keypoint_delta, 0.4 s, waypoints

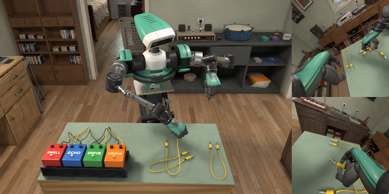R 163 899 1031, 10 97 22, 92 0 -40, 2, tips 17 33 107, 19 57 108, 6 43 67, -10 40 59, -21 39 54. L 333 728 1159, -8 99 -10, -9 9 99, 14, tips 15 -27 124, 15 -67 125, 7 -44 74, -10 -40 66, -21 -39 60. Base. Camera 992, -2 53 85, 100 3 0

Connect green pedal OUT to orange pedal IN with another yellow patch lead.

R472399480563471546549471541t500506497i502492496m500500497r500501498l500501498 L500500500t500501500i500500500m499501500r500500500l500500500
